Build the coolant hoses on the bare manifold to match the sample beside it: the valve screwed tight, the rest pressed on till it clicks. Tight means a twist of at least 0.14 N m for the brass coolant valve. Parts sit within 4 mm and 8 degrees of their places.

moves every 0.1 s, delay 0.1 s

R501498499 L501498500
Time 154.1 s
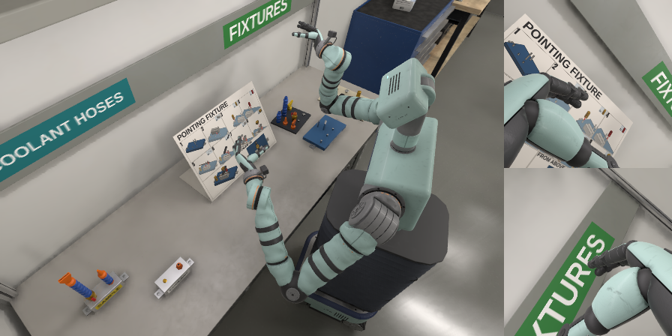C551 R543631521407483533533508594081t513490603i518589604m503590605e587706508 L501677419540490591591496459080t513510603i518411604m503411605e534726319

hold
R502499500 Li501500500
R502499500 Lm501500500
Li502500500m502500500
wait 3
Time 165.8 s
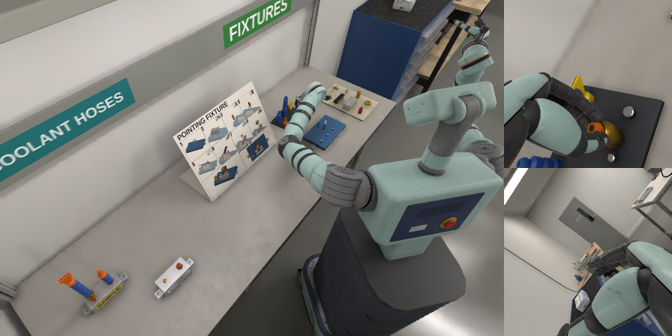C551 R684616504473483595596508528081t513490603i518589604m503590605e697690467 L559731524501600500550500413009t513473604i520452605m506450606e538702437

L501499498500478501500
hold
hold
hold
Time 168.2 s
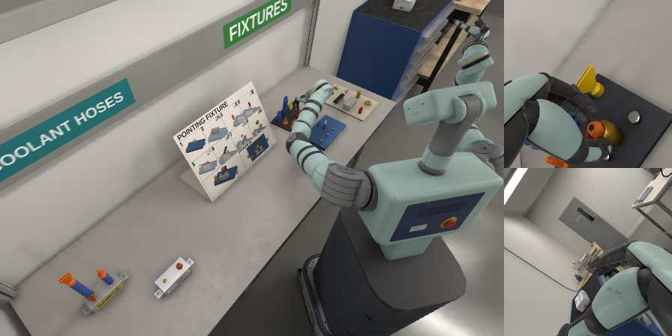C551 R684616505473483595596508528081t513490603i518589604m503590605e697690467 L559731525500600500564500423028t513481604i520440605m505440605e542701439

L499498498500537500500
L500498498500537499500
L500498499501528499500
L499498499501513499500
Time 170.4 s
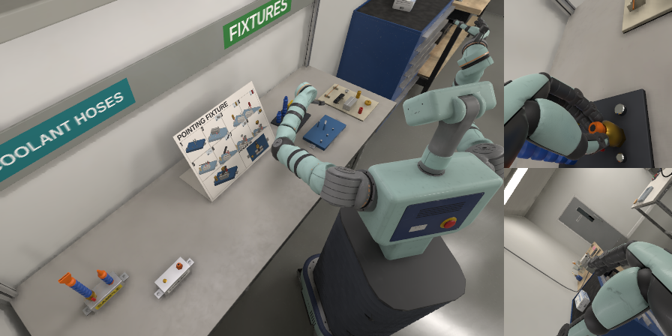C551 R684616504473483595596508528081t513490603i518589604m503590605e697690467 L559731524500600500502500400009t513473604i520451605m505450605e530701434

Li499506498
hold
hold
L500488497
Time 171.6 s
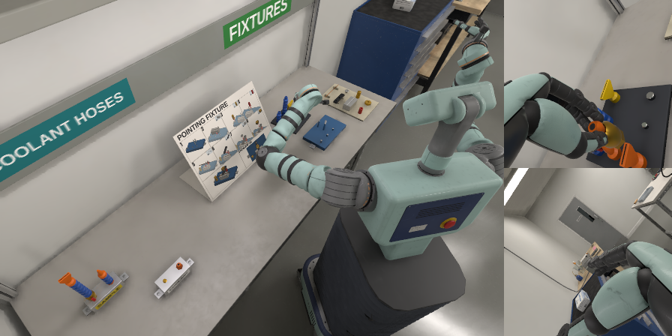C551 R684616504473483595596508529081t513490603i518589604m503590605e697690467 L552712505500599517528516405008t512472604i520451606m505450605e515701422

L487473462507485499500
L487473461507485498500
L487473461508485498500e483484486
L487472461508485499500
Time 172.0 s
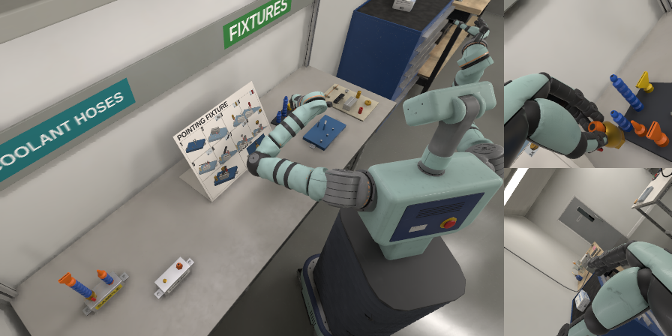C551 R684616504473483595596508528081t513490603i518589604m503590605e697690467 L546700489498596529548527417008t512472604i520452606m505451605e507698414

L487472462508485499500
L487473463508485499500e481457482
L488474464507486499500e481441477
L490478469505488499500e488452481
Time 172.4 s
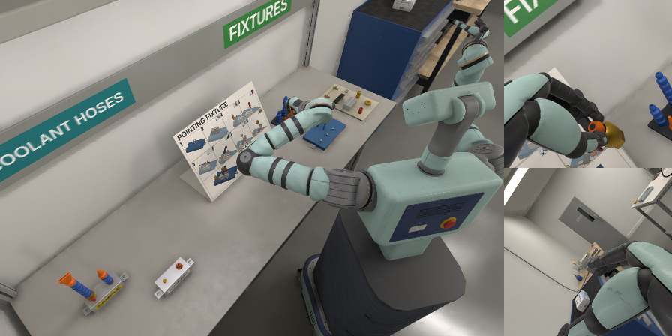C551 R684616504473483595596508528081t513490603i518589604m503590605e697690467 L540689473492591541566536434008t512472604i520452606m505451605e498685406

L492484477503491499500e497489494
L496490488502495500500e501508503
hold
hold
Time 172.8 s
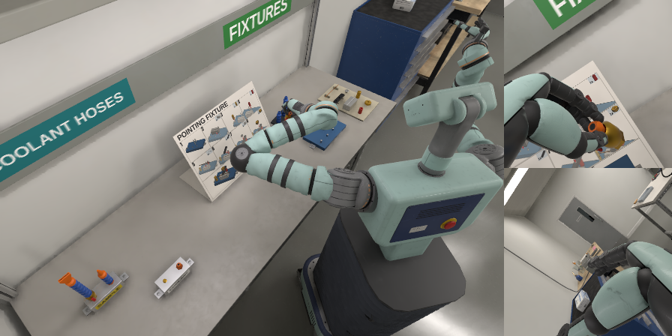C551 R684616504473483595596508528081t513490603i518589604m503590605e697690467 L537682463487588546574540446008t512472604i520452606m505451605e495675401

hold
hold
hold
hold
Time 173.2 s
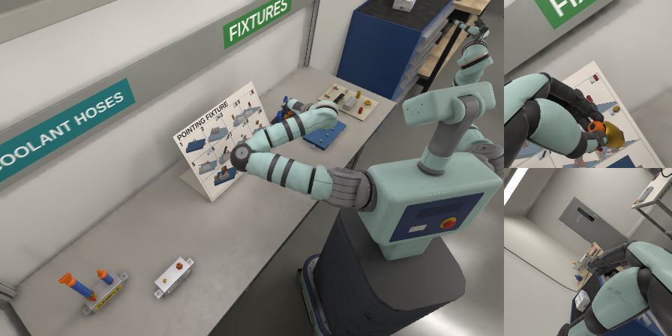C551 R684616504473483595596508528081t513490603i518589604m503590605e697690467 L536682463486588546574540446008t512472604i520452606m505451605e495675401

L501498499
hold
hold
Lt503487496i498510496
hold
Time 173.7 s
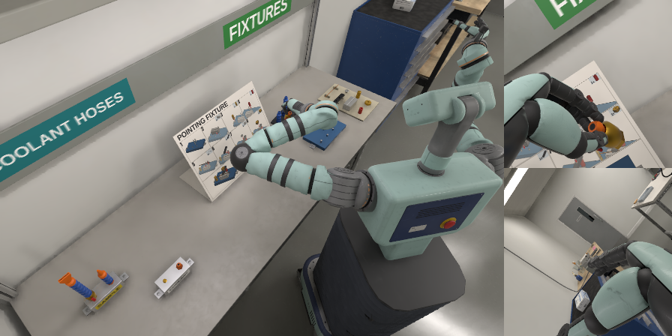C551 R684616504473483595596508528081t513490603i518589604m503590605e697690467 L536682463486588545574539446008t512472604i520452606m505451605e495675401

B498502503
B493508512
B486516526
B479524540
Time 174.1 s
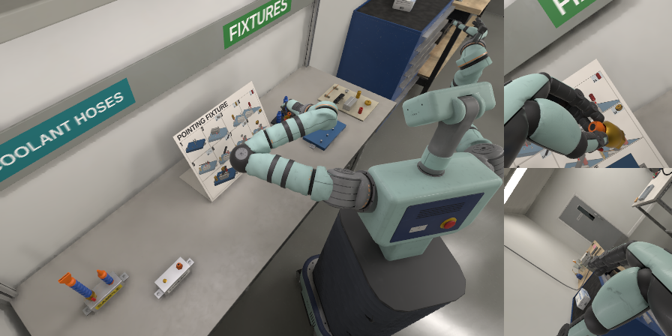C551 R682616505472483594595508530081t513490603i518589604m503590605e694690467 L535682461485588545575540447008t513472604i521452605m505451605e493674397

B473531551
B467537560
B463540567
B461542571
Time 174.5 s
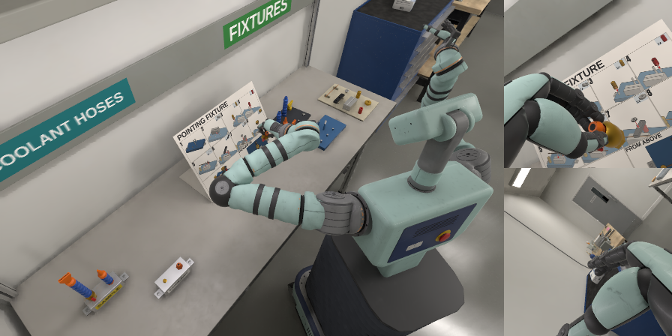C551 R649616496458483589589508544081t513490603i518589604m503590605e668690462 L510682431479588542582539459008t513472604i521452605m505451605e480674362

B460543573
B461541571
B464539566
B469535558
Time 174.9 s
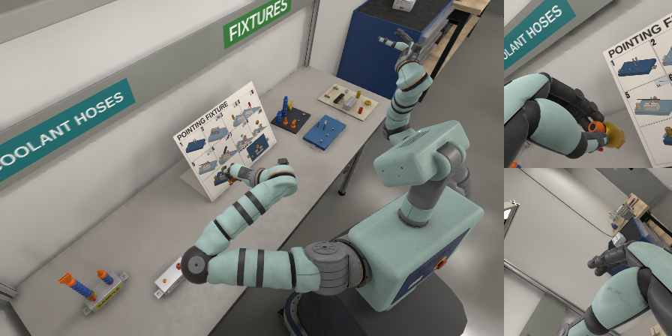C551 R605615476439483578578507562081t513490603i518589604m503590605e632690447 L484682382470588537589539478008t513472604i521452605m505451605e470674309

B474529548
B480522537
B488514523
hold
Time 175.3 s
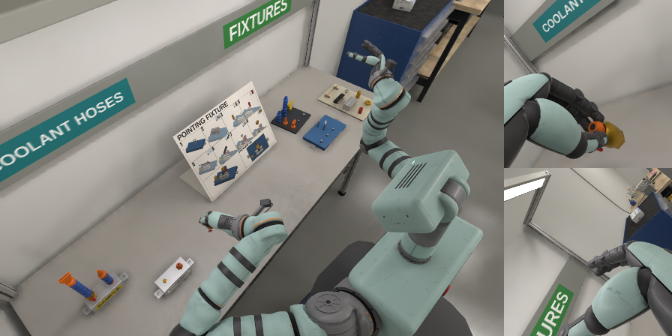C551 R578615456428483568567507573081t513490603i518589604m503590605e609691433 L473682345465588532592539492008t513472604i521452605m505451605e470674273

hold
hold
hold
hold
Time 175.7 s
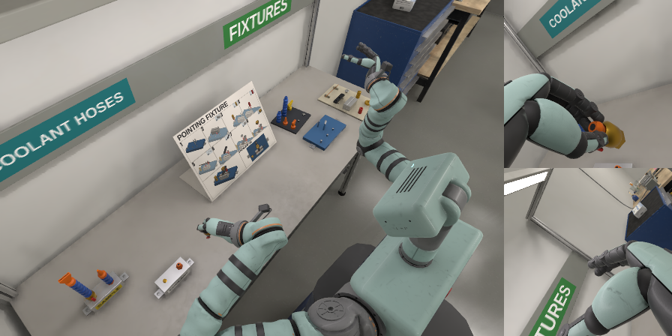C551 R576616457427483567566508574081t513490603i518589604m503590605e607691431 L473682344464588531592539493008t513472604i521452605m505451605e470675269

hold
hold
hold
hold
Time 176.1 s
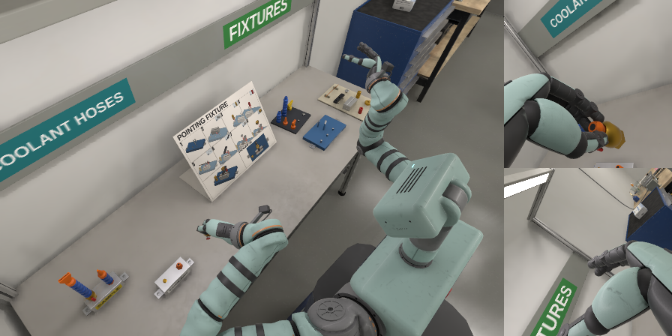C551 R576615455427483566566508575081t513490603i518589604m503590605e607690431 L473682342464588532592540493008t513472604i521452605m505451605e470674268

L496503498499496498500e500496498
R502498498 L489508494499492496500e501489492
L483513492499489495500i497510496m500503499e502482488
L479517490498487493500e504477489
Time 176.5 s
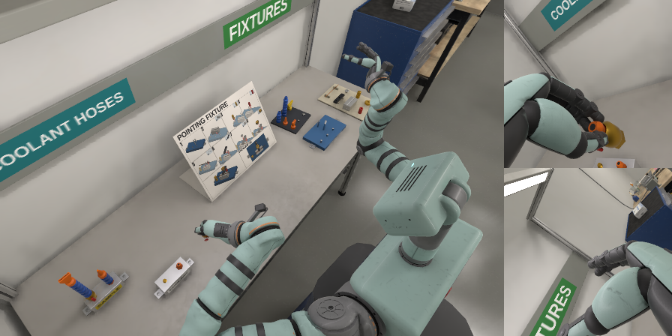C551 R576616456427483566566508575081t513490603i518589604m503590605e607690431 L470684342465589528593537498008t513472604i521452605m505451605e471672267

L476518490498485492500e504475491
L476518490498484492500e504473496
Re501502498 L476518490498484492500e504475499
L475518489498485492500e504480503
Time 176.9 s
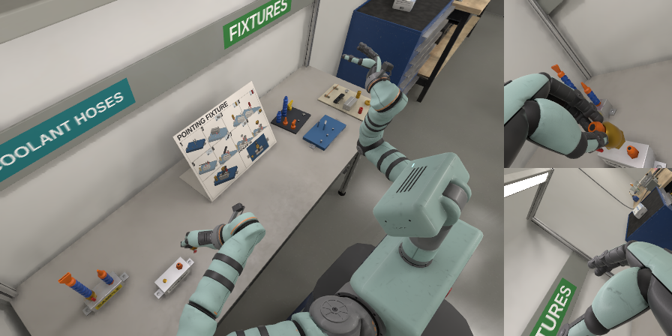C551 R576616456427483566566508574081t513490603i518589604m503590605e607690431 L460693337471594518595526518008t513472604i519452605m505451605e472661263

L475519489497485492500e501489504
L475518490498484492500e499497509
L476519490498484492500e498500510
L476519489498485493500e497504510
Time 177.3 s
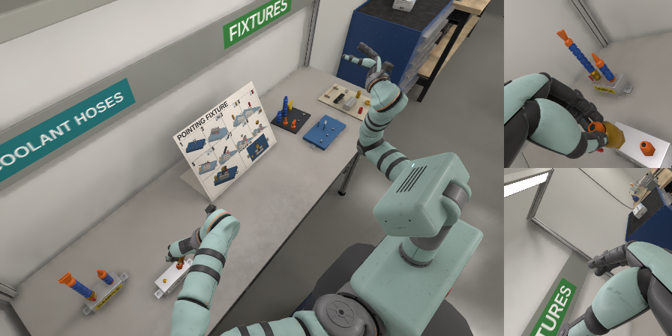C551 R576616456427483566566508575081t513490603i518589604m503590605e607690431 L448703333480598509590515540008t513472604i519452605m505451605e473655264

L476518490498485493500e495510511
L477518490498486493500e494511512
L482515491498488494500
L487511494498491496500
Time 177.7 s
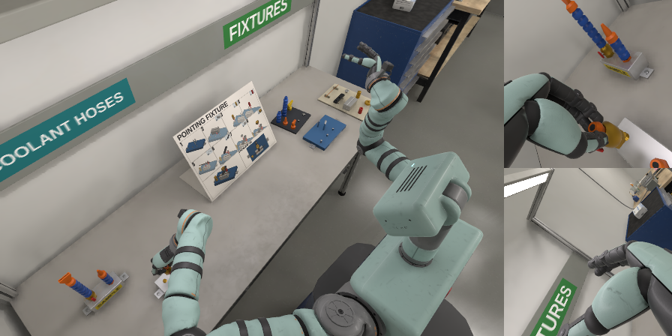C551 R576615455427483566566508575081t513490603i518589604m503590605e607690431 L437712328490600502580506560008t513472604i519452605m505451605e472658268

L493504497
L499500499500499500500
hold
hold
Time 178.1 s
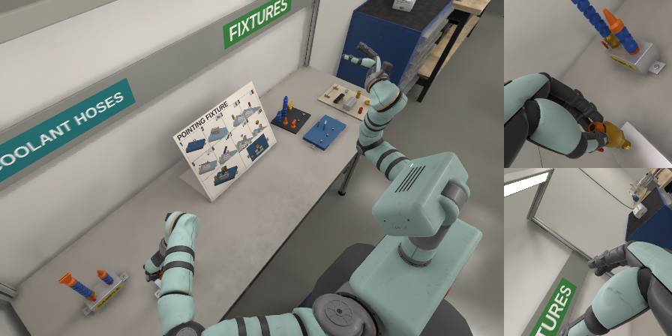C551 R576616456427483566566508575081t513490603i518589604m503590605e607690431 L433716326494600500575504566008t513472604i519452605m505451605e471659270

L501506498500501499500
L501514497500502498500
L501513498
L501509499
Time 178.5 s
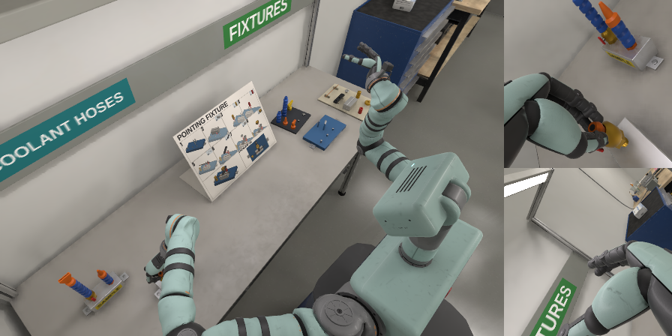C551 R576616455427483566566508575081t513490603i518589604m503590605e607690431 L433719326496600500576503565008t513472604i519452605m505451605e471661270

hold
L502500500500502499500
L501500500500508499500
L501500500500515500500
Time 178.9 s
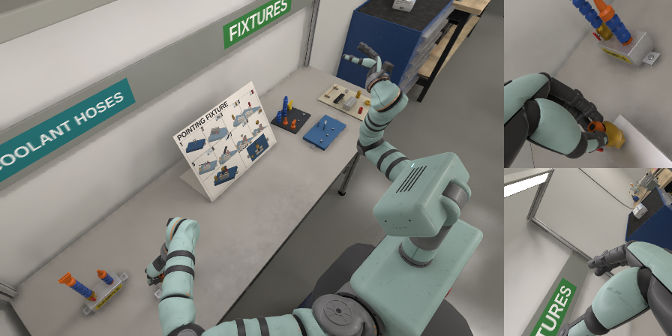C551 R577616455427483566566508575081t513490603i518589604m503590605e607690431 L433722325496600500577503564008t513472604i519451605m505451605e471662269

L502500500500518500500
L501500500500518500500
L501500500500518500500
L501499500500518500500t501488496
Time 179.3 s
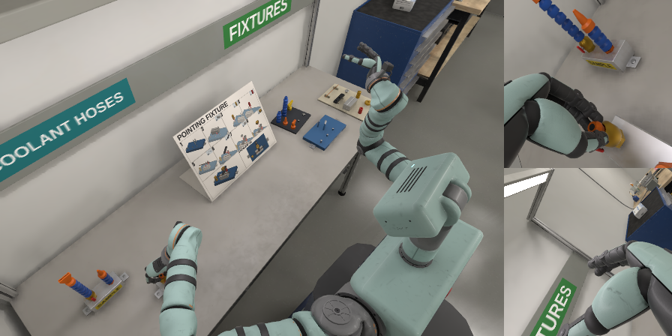C551 R576616455427483566566508575081t513490603i518589604m503590605e607690431 L433722325497600501590503544008t513472604i519451605m505451605e472663264

L501497500500511500500
L501495500
L502494500
L502495500
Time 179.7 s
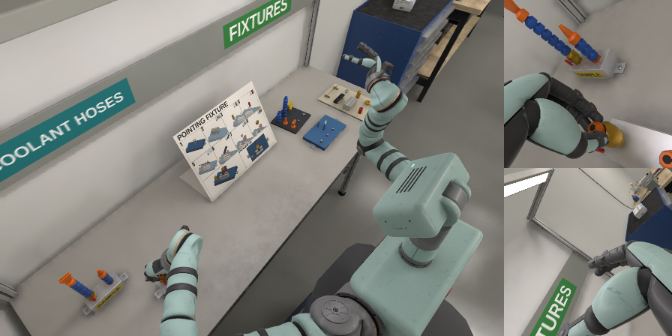C551 R576616455427483566566508575081t513490603i518589604m503590605e607690431 L433721325497600501596503529008t513472604i519452605m505451605e473662260

hold
hold
L502497500t500493498i499505498m500502499
L502498500t499500500i500501500m500501500
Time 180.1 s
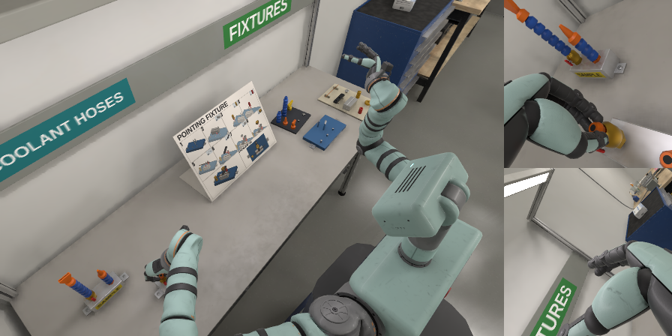C551 R576615455427483566566508575081t513490603i518589604m503590605e607690431 L433721325497600501596503529008t513472604i519451605m505451605e473662259

Lt500501500i500499500m500499500
Lt500502500i500499500m500498500
L500497499499500502500t500502500i500498500m500497500
L498496499497500504500t500503500i500498500m500497500
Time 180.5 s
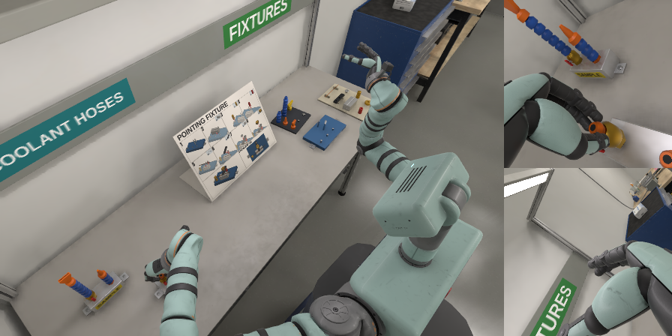C551 R576616455427483566566508575081t513490603i518589604m503590605e607690431 L433721325496600501596503529012t513475605i519449606m505449605e473662259

L498496498496500507500t500508500i500491500m500492500
L498496497497500508500t500514499i500486499m500487500
L498495497498500509500t500519499i500483500m500484500
L498496497498500508500t500517500i500482500m500482500
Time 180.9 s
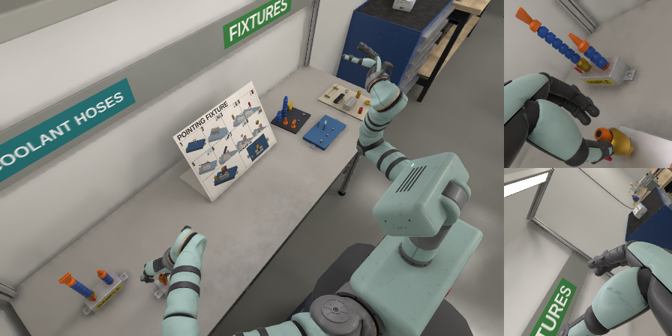C551 R576616456427483566566508575081t513490603i518589604m503590605e607690431 L431720324486599496595514528034t513486605i519438605m505438605e473662260

L497502496498500505500t500516500i500482500m500482500
L495508494t500512500i500485500m500484500
L495508492
L494506490
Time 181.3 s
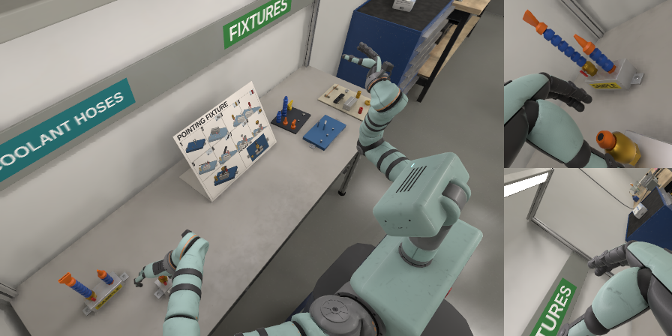C551 R576616455427483566566508575081t513490603i518589604m503590605e607690431 L429722322480598494594521528076t512505605i520416606m505417606e473664260

L492503488
L489500488500499500500
L486498492
L484498497500499500500
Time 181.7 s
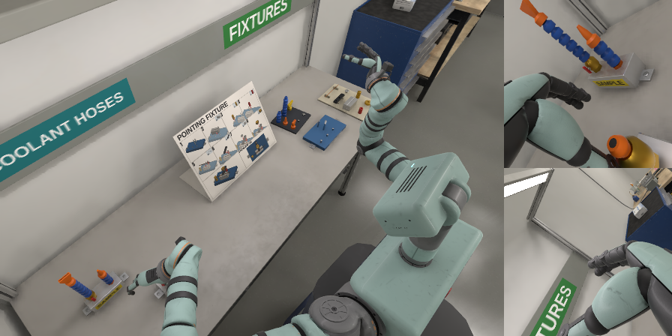C551 R577616455427483566566508575081t513490603i518589604m503590605e607690431 L424724318480598494594521529080t513509604i520415606m505414606e474664257

L485499504500498500500t500497501
L487499510
L493498515501499501500t503497501
L500498517501499501500t504498501
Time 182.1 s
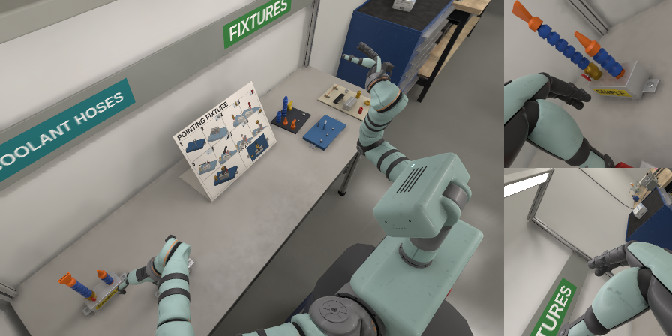C551 R576616455427483566566508575081t513490603i518589604m503590605e607690431 L418724320481598493593520530079t510507604i520415606m505414606e472665260

L506498516500498501500t505499501
L512498513t504501500
L517498509500499500500t507504500
L519498503500498500500t504505499
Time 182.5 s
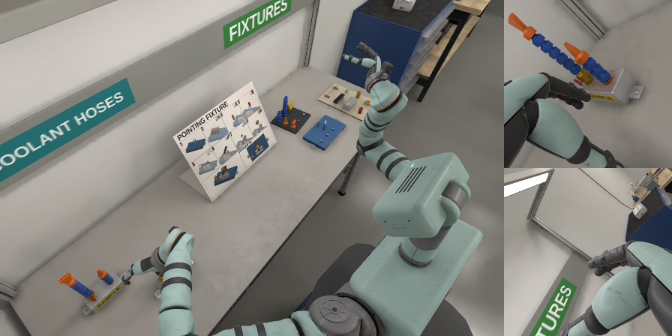C551 R576616455427483566566508575081t513490603i518589604m503590605e607690431 L421724326480598493592521532076t513503605i520415606m505414606e471667266

L518498496
L516498490500499500500t500505499
L511499485500498500500t498504499
L505499482t497503499
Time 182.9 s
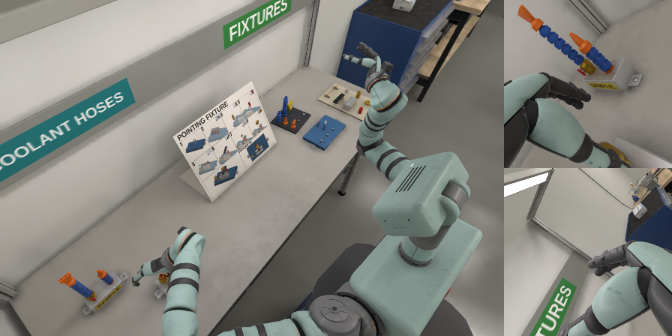C551 R576616456427483566566508575081t513490603i518589604m503590605e607690431 L427724324480598493592521534079t517507605i520415606m505414606e471666264

L498499482t496502500
L492498484500499500500t495501500
L487498489500498500500t495499500
L484498494t496497501
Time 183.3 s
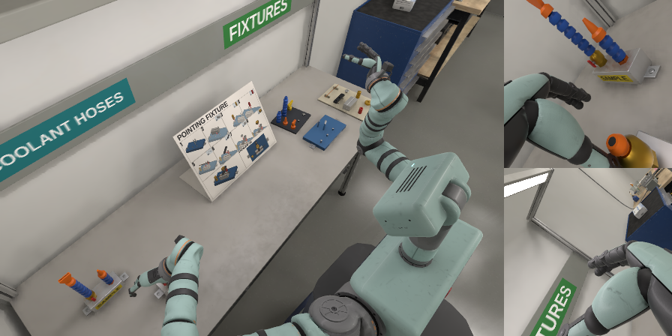C551 R577616455427483566566508575081t513490603i518589604m503590605e607690431 L425724317480598493591521536080t514511603i520415606m505414606e473665259

L484499502500499500500t497496501e497501510
L486499508500499500500t499495502
L491498513500499500500t502495502
L497498517500498500500t504496502
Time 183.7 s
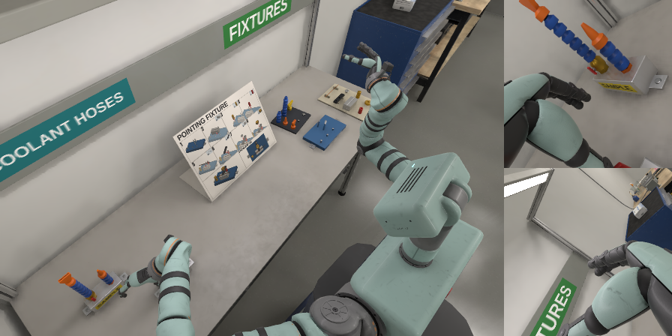C551 R576616455427483566566508575081t513490603i518589604m503590605e607690431 L419724318481598492590520538080t507507604i520415606m505414606e472665261

L504498517t505498501
L510498515500499501500t506500501
L515498510t507503500
L519499506500498501500t506506499
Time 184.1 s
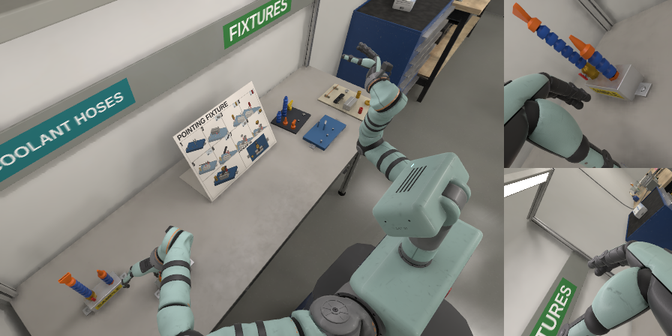C551 R576616455427483566566508575081t513490603i518589604m503590605e607690431 L420724325481598492590521539074t511502606i520415606m505414606e471667268

L519499498500498500500t504506499
L517498492500498500500t502507498
L513498486
L508499483500499500500t497505499
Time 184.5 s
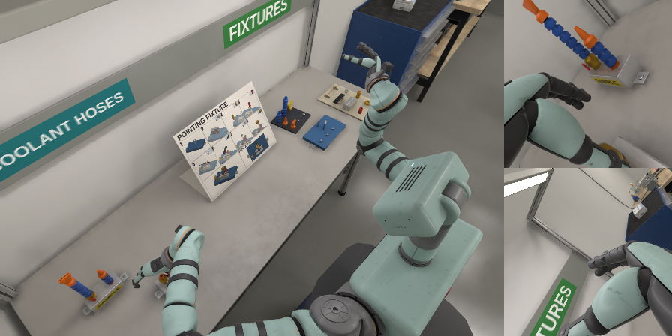C551 R576616456427483566566508575081t513490603i518589604m503590605e607690431 L427724324480598492588521542079t517506605i520415606m505414606e471666267

L501499482500499499500t496503499
L494498483500498499500t495501500
L488498487t495499500
L485499492500499500500t496497501
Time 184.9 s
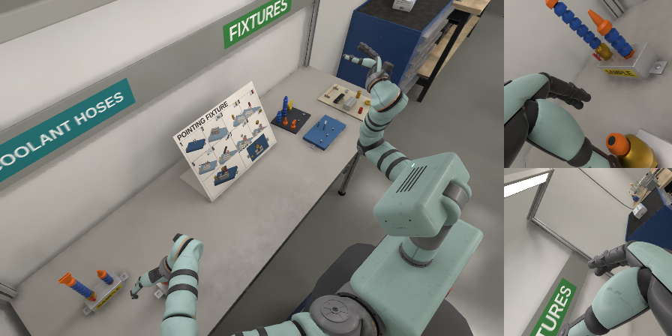C551 R577616455427483566566508575081t513490603i518589604m503590605e607690431 L426724317481598491588521544080t514512603i520415606m505414606e472664261

L485499499t497496501
L485498506500499501500t499495502
L489498512500498501500t500495502
L494499516t505496502
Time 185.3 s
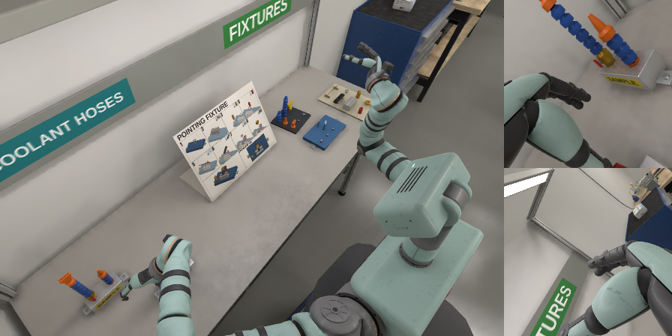C551 R576615455427483566566508575081t513490603i518589604m503590605e607690431 L419725317481598491587521545080t507508603i520415606m505414606e472666262

L501499517500499500500t506499501
L507498516t506500501
L514498513500498501500
L518498508t507506499
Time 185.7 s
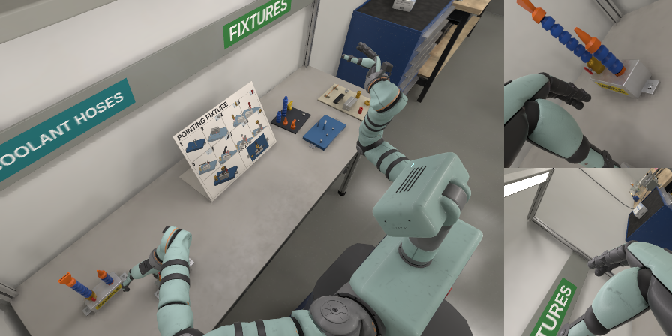C551 R576616455427483566566508575081t513490603i518589604m503590605e607690431 L420725324482598490586521546074t511502605i520415606m505414606e470668269

L519498501500499500500t504506499
L518498495500498500500
L515499488t499505499
L510499483500499500500t498504499
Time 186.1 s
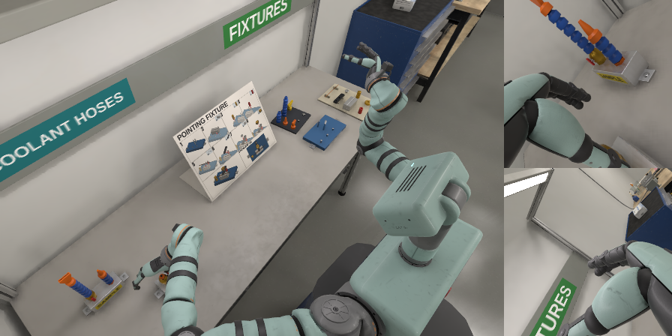C551 R576616456427483566566508574081t513490603i518589604m503590605e607690431 L427725324481598490585521548079t517506605i520415606m505414606e470667269

L503499482500499499500t496503499
L497498483500498499500
L491498486t495500500
L486499490500499500500
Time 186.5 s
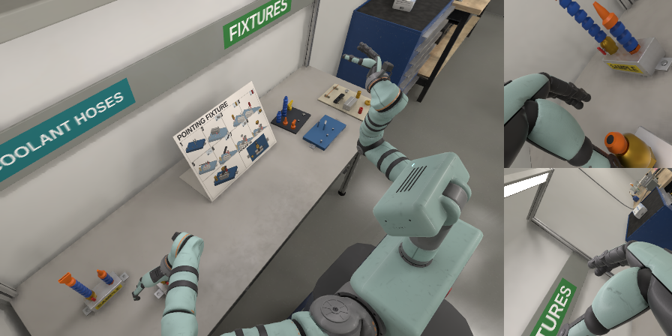C551 R576616455427483566566508575081t513490603i518589604m503590605e607690431 L427725317482598490584521550080t515511603i520415606m505414606e472665263

L484499496t497497501
L484498503500499500500t498495502
L487498510500498501500t501494502
L492498514500498501500t504495502
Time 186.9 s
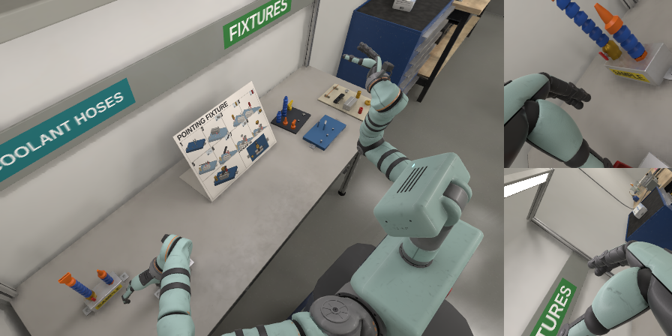C551 R576615455427483566566508575081t513490603i518589604m503590605e607690431 L420725316483598489583520552080t507508603i520415606m505414606e472666264

L499499517t506498501
L505498517500499501500t506499501
L512498514e498499514
L517498510t505504500
